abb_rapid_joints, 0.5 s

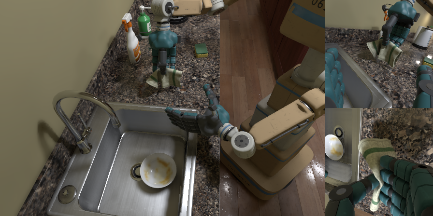R joints 21 44 89 -124 94 -43, 559 -408 995, 24 23 -94, -58 -74 -33, 0, tips 0 -12 178, 43 13 183, 14 13 183, -14 13 183, -43 13 183. L joints 49 -4 23 92 -74 -7, 595 -168 989, -1 -99 -11, -97 -2 23, 156, tips 0 97 180, 43 -93 183, 14 -93 183, -14 -93 183, -43 -93 183. Torso joints 640. Camera 974 258 1650, -32 -56 -77, -81 58 -8
T_ROB_R: MoveAbsJ [21.5,43.8,89.3,-123.8,93.9,-43.1], vmax, fine, tool0;
T_ROB_R: g_MoveTo 0.0;
T_ROB_R: Set_thumb [0.0,-11.8,178.2];
T_ROB_R: Set_index [42.7,12.6,182.6];
T_ROB_R: Set_middle [14.2,12.6,182.6];
T_ROB_R: Set_ring [-14.2,12.7,182.6];
T_ROB_R: Set_little [-42.7,12.6,182.6];
T_ROB_L: MoveAbsJ [49.1,-4.2,22.8,92.4,-74.1,-7.4], vmax, fine, tool0;
T_ROB_L: g_MoveTo 156.4;
T_ROB_L: Set_thumb [0.0,96.6,180.2];
T_ROB_L: Set_index [42.7,-93.4,183.4];
T_ROB_L: Set_middle [14.2,-93.4,183.4];
T_ROB_L: Set_ring [-14.2,-93.4,183.4];
T_ROB_L: Set_little [-42.7,-93.4,183.4];
Set_torso [640.1];

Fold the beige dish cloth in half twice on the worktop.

T_ROB_R: MoveAbsJ [23.4,42.7,86.3,-119.9,89.5,-41.5], vmax, fine, tool0;
T_ROB_R: Set_thumb [0.0,3.8,170.7];
T_ROB_R: Set_index [42.7,6.5,180.4];
T_ROB_R: Set_middle [14.2,6.5,180.4];
T_ROB_R: Set_ring [-14.2,6.5,180.5];
T_ROB_R: Set_little [-42.7,6.5,180.4];
